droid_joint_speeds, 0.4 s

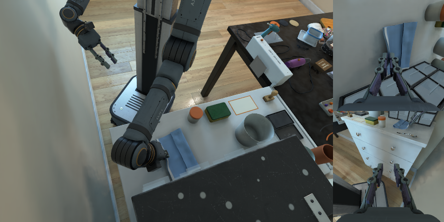R joints -45 13 116 80 -65 79, 229 -56 854, 20 88 -42, 98 -22 0, 29. L joints 31 5 59 -17 -110 42, 485 331 837, -37 33 -87, -65 58 49, 4. Torso joints 787. Camera 655 334 1450, -48 -10 -87, -42 90 13

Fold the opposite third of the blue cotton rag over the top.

[0.00, 0.00, 0.00, 0.00, 0.00, 0.00, 0.72, -0.32, 0.22, 0.62, 0.53, -0.01, 0.02, 0.94, 0.000]
